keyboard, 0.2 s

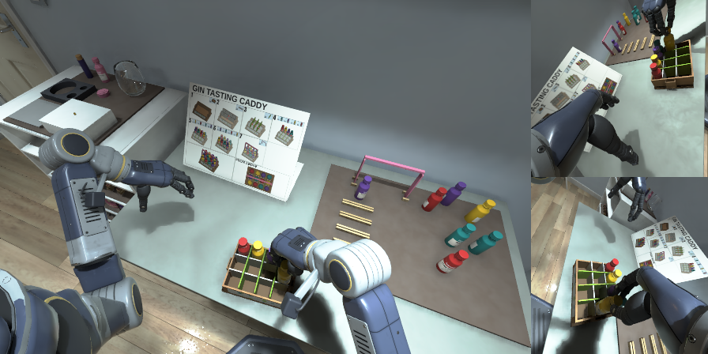R 46 565 202, -1 100 0, -64 0 77, 15, tips 15 31 124, 24 60 126, 6 61 125, -10 43 56, -22 42 51. L -249 528 352, 0 100 0, -92 0 -39, 96, tips 15 12 123, 21 -106 124, 4 -106 125, -13 -107 122, -28 -104 102. Base. Camera 710, 0 78 63, 100 0 0

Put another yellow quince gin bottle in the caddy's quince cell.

R> f15 x14
